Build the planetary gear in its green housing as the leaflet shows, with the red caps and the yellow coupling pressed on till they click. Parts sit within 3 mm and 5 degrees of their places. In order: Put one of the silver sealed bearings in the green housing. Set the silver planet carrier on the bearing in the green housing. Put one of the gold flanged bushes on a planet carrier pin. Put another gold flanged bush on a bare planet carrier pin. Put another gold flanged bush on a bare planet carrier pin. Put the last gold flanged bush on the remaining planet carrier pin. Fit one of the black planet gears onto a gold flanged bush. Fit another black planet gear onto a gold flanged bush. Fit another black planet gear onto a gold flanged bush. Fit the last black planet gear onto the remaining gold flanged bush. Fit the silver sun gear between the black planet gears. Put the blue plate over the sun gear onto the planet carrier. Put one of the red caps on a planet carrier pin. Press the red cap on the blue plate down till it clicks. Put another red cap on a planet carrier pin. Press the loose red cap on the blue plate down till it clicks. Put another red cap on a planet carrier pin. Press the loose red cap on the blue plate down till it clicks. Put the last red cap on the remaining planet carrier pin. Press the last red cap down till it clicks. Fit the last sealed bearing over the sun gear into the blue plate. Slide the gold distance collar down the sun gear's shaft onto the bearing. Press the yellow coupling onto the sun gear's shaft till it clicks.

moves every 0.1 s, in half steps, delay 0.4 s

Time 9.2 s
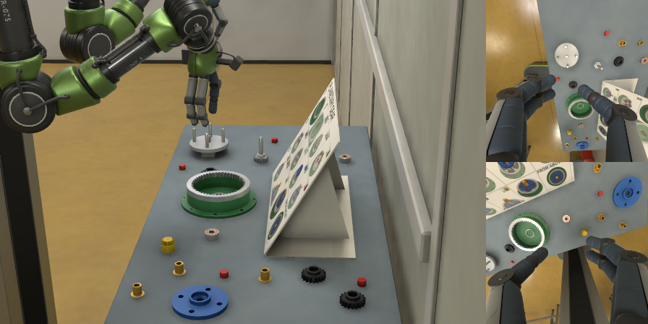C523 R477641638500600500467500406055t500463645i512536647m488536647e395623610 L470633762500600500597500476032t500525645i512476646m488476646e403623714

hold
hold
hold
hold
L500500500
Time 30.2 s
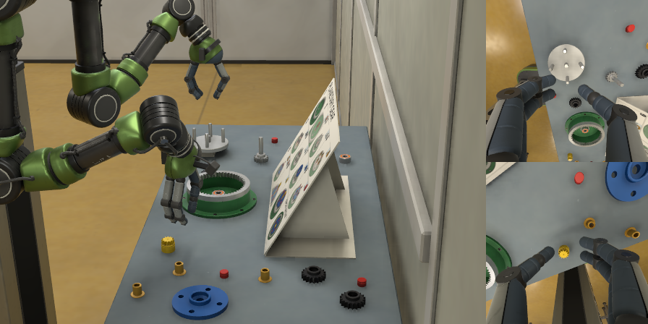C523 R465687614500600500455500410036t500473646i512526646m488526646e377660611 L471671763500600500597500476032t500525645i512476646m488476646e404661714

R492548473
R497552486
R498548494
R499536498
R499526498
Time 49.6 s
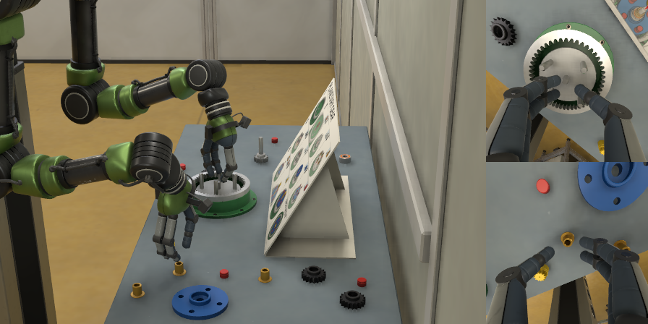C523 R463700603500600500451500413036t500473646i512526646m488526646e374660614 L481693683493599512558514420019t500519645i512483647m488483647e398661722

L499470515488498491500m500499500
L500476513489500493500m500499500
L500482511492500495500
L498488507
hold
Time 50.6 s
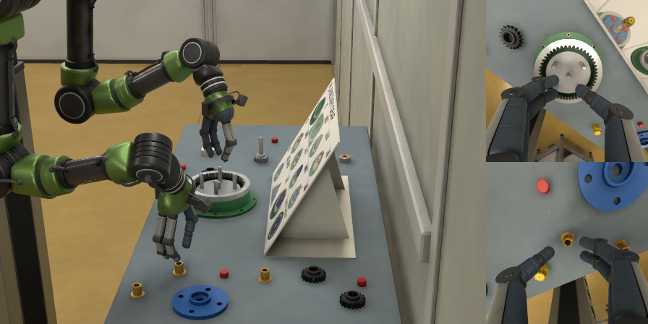C523 R463700603500600500451500413036t500473646i512526646m488526646e374660614 L481683687500600500559500419024t500521645i512480647m488480647e394660721

L510498533500498500500
L514498544500496500500
L520498561500494500500
L527498573t500501500i500499500m500499500
L532500588500494500500
L534502598500494500500t500502500i500498500m500498500
L536500604500492500500
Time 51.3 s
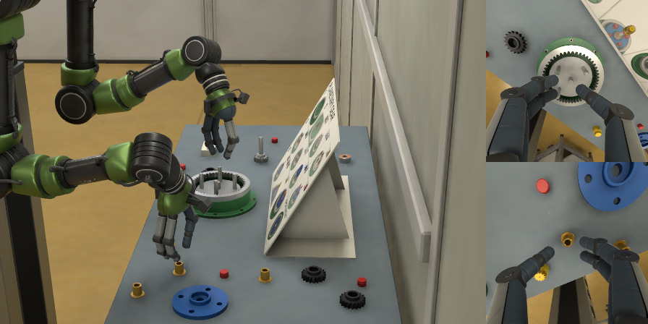C523 R463700603500600500451500413036t500473646i512526646m488526646e374660614 L483683692500600500560500420025t500522646i512479647m488479647e395660720

L536498606502492499500
L538494605502492499500i500499500
L540492605502492499500t500501500i500499500m500499500
L543492601
L546494598502494499500t500501500i500499500m500499500
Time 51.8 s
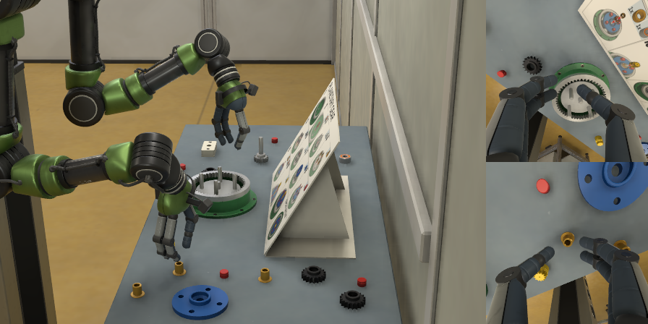C523 R463700603500600500451500413036t500473646i512526646m488526646e374660614 L490683710500600499563499423029t500524646i512478647m488478647e401661717

L551498594502494499500t500501500i500499500m500499500
L556500590502494499500t500501500i500499500m500499500
L564500587502494499500i500499500
L571500585t500501500i500499500m500499500
L576500581500496500500
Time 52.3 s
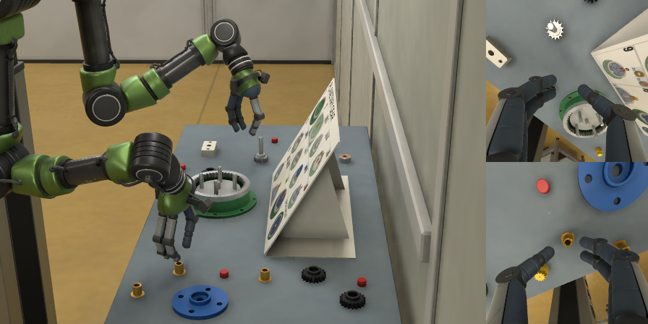C523 R463700603500600500451500413036t500473646i512526646m488526646e374660614 L499682730500600499567500426031t500525646i512477647m488477647e413661720

L578502574500496500500i500499500
L578504569
L576504564502496499500
L571502559
L562504554501496497500t500501500i500499500m500499500
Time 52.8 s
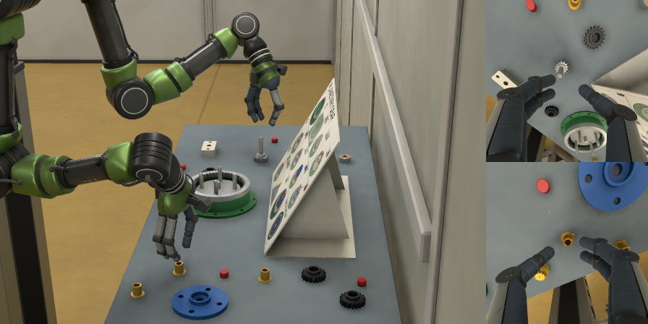C523 R463700603500600500451500413036t500473646i512526646m488526646e374660614 L513682747500600499569500428034t500526646i512475647m488475647e429658728

L556508550
L551514545
L542528538
L532540529502498499500
L519550517
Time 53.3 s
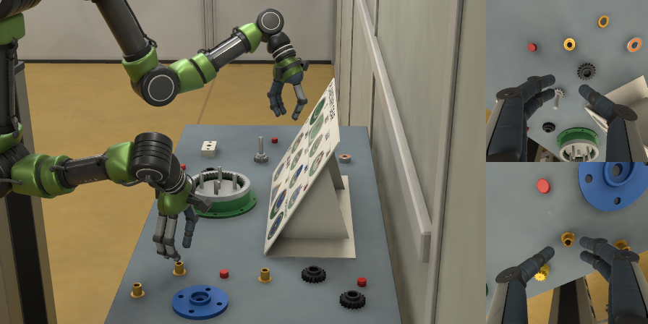C523 R463700603500600500451500413036t500473646i512526646m488526646e374660614 L526684758499600500571500429034t500526646i512475647m488475647e440653734

L507554508
L501550502
L497544499
L497534499
L497524499
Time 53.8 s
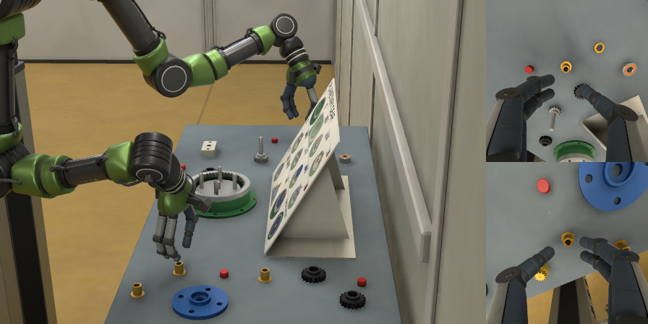C523 R463700603500600500451500413036t500473646i512526646m488526646e374660614 L535691765500600500572500430036t500527646i512474647m488474647e447650739

L497514499
L497506499
hold
hold
hold
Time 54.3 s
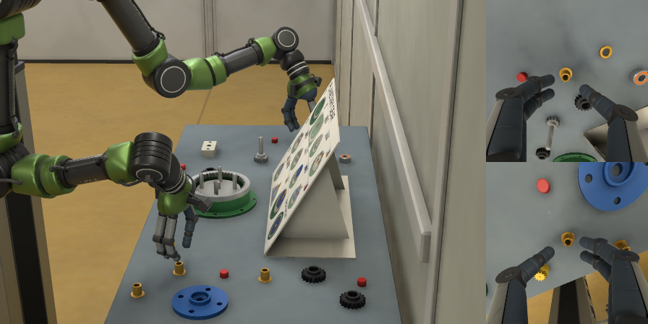C523 R463700603500600500451500413036t500473646i512526646m488526646e374660614 L535699766500600500572500431036t500527646i512474647m488474647e446650738

R498506501
R496514501499500498500
R494520502
R494522502
R496522501
R497524499
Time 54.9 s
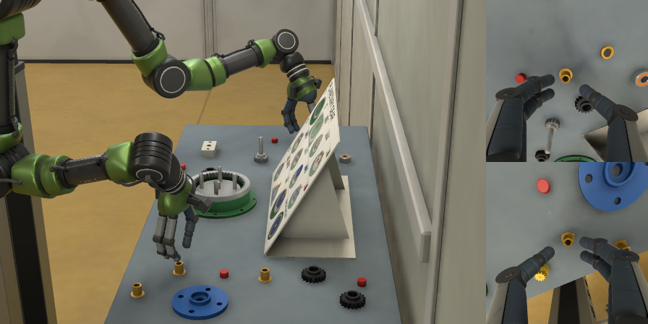C523 R463700603500600500451500413036t500473646i512526646m488526646e374660614 L535699766500600500572500431036t500527646i512474647m488474647e446650738

R497524499
R497524499
R497522499
R500518500
hold
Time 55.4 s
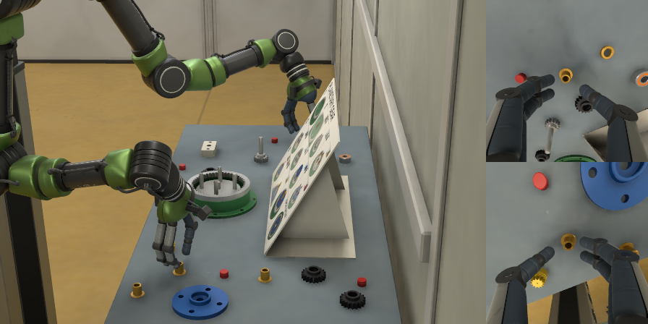C523 R463705603500600500451500413036t500473646i512526646m488526646e372659615 L535699766500600500572500431036t500527646i512474647m488474647e446650738

hold
hold
R497500499
hold
hold
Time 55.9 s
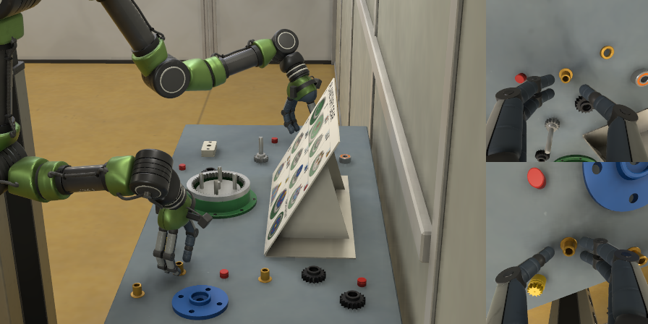C523 R463708603500600500451500413036t500473646i512526646m488526646e372659615 L535699766500600500572500431036t500527646i512474647m488474647e446650738

Rt500505500i500496500m500496500
hold
Rt500505500i500496500m500496500
Rt500505500i500496500m500496500
Rt500505500i500496500m500496500
Rt500505500i500496500m500496500
Rt500505500i500496500m500496500
Rt500505500i500496500m500496500
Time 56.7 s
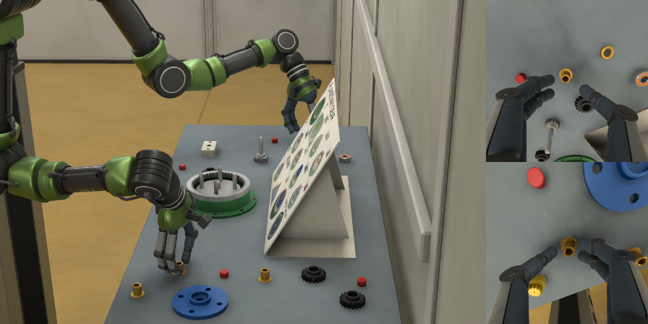C523 R463709603500600500451500413027t500478646i512522646m488523646e372659615 L535699766500600500572500431036t500527646i512474647m488474647e446650738

Rt500505500i500496500m500496500
Rt500505500i500496500m500496500
Rt500505500i500496500m500496500
Rt500500499i500501500m500496500
Rt500502499i500499500m500501500
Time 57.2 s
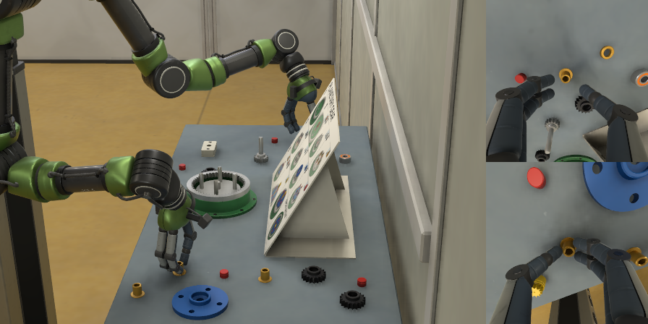C523 R463709603500600500451500413013t500486646i512516646m488516646e372659615 L535699766500600500572500431036t500527646i512474647m488474647e446650738

Rt500505498i500496499m500498499
Rt500509497i500493498m500496498
Rt500507498i500495498
Ri500495498
hold
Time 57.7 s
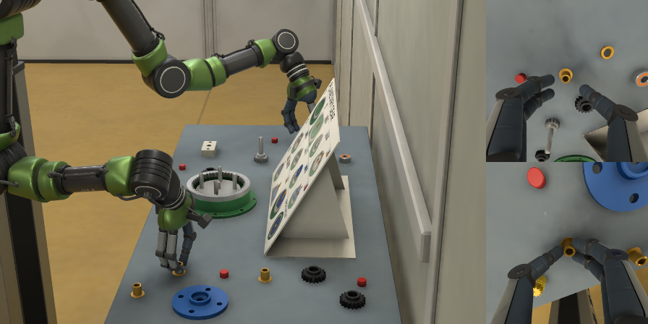C523 R463709603500600500451500413010t500488646i512515647m488515646e372659615 L535699766500600500572500431036t500527646i512474647m488474647e446650738

R497498499
R497490499i500494498
R497480499
R497464499t500506497
R499448498
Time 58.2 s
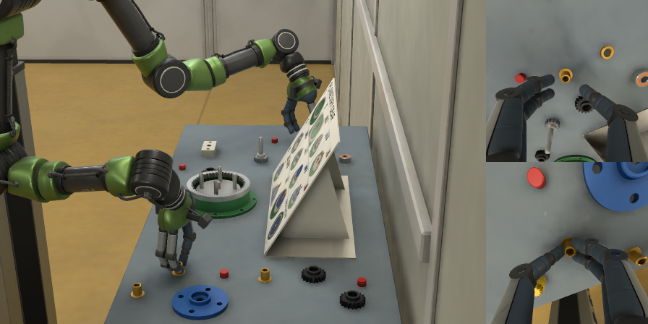C523 R463709603500600500451500413009t500489646i512515647m488514646e372659615 L535699766500600500572500431036t500527646i512474647m488474647e446650738

R499436498m500495498
R499428498t500506498
R499424503
R500420511t500507498i500493498
R503426525500498500500
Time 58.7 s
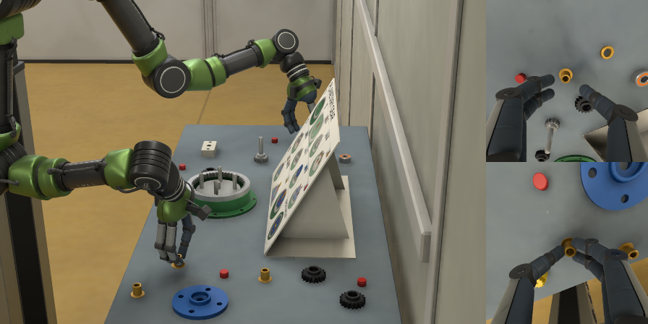C523 R463701603501600500451500413008t500489645i512515647m488514646e373659615 L535699766500600500572500431036t500527646i512474647m488474647e446650738

R506436540500496500500t500507497
R510458558501494502500
R513476572501492502500i500493497m500495498
R516490586500490500500
R520494595500490500500
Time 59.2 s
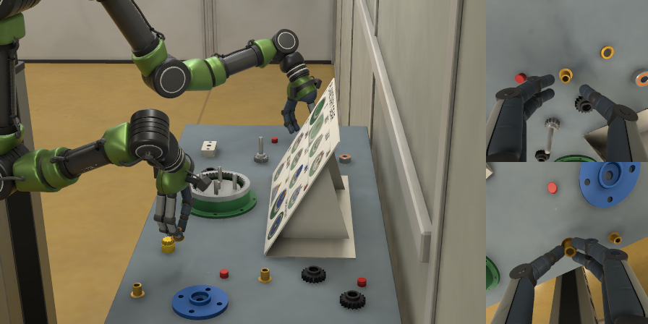C523 R463687606501600500452500412008t500489645i512515647m488514646e376660613 L535699766500600500572500431036t500527646i512474647m488474647e446650738

R523496604502490499500
R523496611502490499500
R524498617502488499500
R522500620502488499500
R524502617502488499500
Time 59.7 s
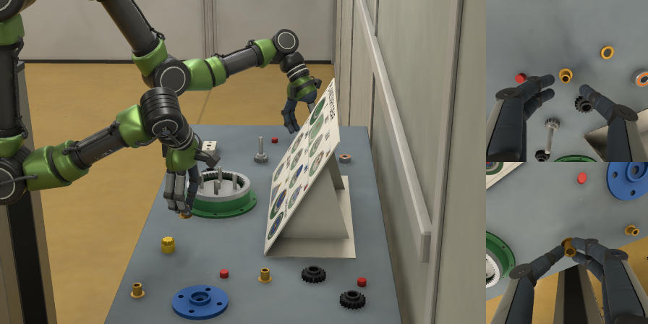C523 R467684621500600499457499410008t500489645i512515646m488514646e379660610 L535699766500600500572500431036t500527646i512474647m488474647e446650738

R523500611502488499500
R522500603502488499500
R520498595502490499500
R516498586502492499500
R514498574502492499500
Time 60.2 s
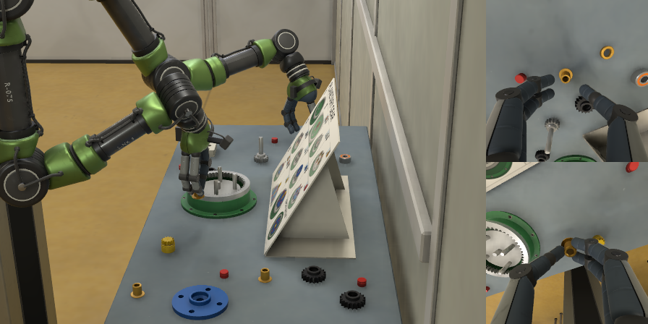C523 R472684644500600499464499407008t500489645i512515646m488514646e387661608 L535699766500600500572500431036t500527646i512474647m488474647e446650738

R512498562
R508498552502494499500
R508498544
R506500540502496499500
R506500540502496499500
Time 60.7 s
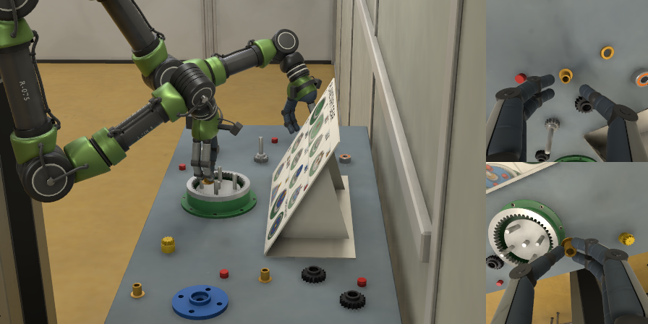C523 R476684663500600499471499404008t500489645i512515646m488514646e398661613 L535699766500600500572500431036t500527646i512474647m488474647e446650738

R507504538502496499500
R509508535502496499500
R507514530500496500500
R502516518
R499516509
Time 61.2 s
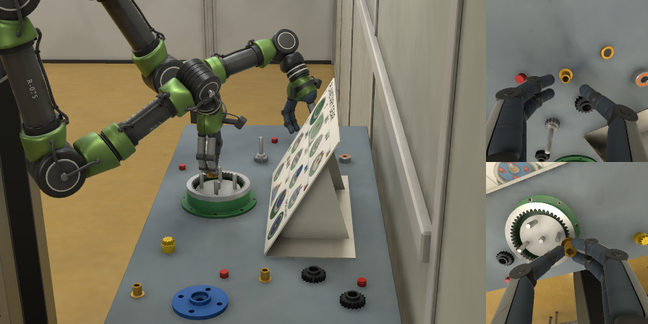C523 R478684672500600500473500404008t500489645i512515646m488514646e403660616 L535699766500600500572500431036t500527646i512474647m488474647e446650738

hold
R497506499
hold
hold
hold
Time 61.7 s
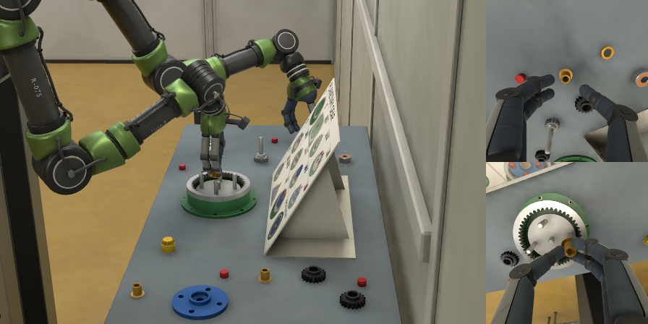C523 R479687676500600500475500403008t500489645i512515646m488514646e404659618 L535699766500600500572500431036t500527646i512474647m488474647e446650738

R497504497
R497510497
R496516495
R497520497
R497522497
R497522499
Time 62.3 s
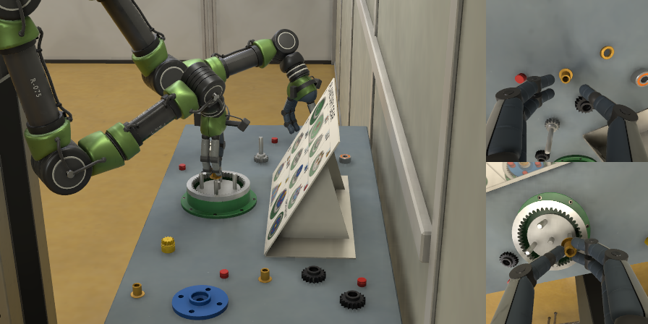C523 R479688676500600500475500403008t500489645i512515646m488514646e404660617 L535699766500600500572500431036t500527646i512474647m488474647e446650738

R497522499
R497524499
R497524499
R497522499
R497520499
